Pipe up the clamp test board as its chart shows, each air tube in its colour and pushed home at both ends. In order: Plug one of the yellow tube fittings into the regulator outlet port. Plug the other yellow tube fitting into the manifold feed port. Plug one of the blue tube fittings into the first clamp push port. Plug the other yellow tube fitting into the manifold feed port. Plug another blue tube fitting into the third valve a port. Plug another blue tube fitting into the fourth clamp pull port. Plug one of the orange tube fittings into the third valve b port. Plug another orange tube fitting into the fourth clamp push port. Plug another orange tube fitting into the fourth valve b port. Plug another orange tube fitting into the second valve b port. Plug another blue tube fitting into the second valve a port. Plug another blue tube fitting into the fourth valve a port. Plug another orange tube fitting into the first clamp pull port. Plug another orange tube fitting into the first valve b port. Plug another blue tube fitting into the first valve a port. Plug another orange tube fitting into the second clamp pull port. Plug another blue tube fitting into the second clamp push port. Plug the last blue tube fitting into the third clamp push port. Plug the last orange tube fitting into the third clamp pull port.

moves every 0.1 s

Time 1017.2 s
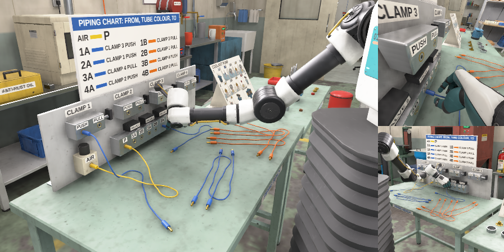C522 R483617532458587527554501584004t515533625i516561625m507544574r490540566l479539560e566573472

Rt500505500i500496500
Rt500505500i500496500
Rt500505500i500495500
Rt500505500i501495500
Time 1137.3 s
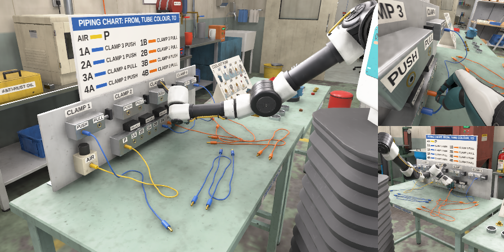C522 R487617542461587530562500579000t515540624i516553626m507545563r490543556l478542551e564569477

R501498498
R502498498
R502498497
R503498497
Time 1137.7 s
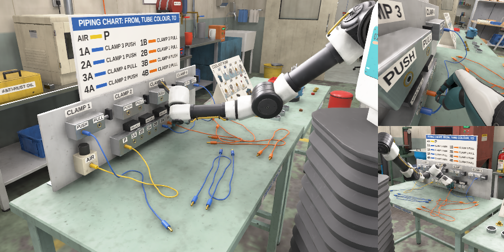C522 R487617541461587530561500579000t515540624i517553626m507545563r490543556l478542551e565571477

R504499497
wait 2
Rt503528487i505471485
Rt502519492i503480491m500500502r500499502l500499501
Rt501501498i500499498m500499506r500499504l501498505
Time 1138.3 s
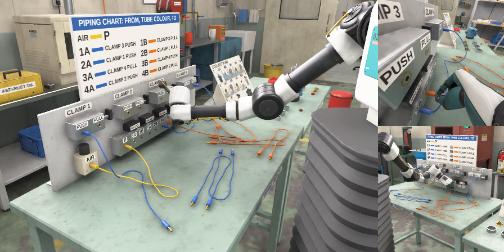C522 R488617541460587530561500579000t515540624i517553626m507545563r490543556l478542551e566572477

Rt500489500i498512499m500497509r500497507l500499506
Rt499487500i497514499m500499508r500498508l501498507
Rt499486501i498515500m500500506r500499505
Rt500494500i499506500m500500502r500500502
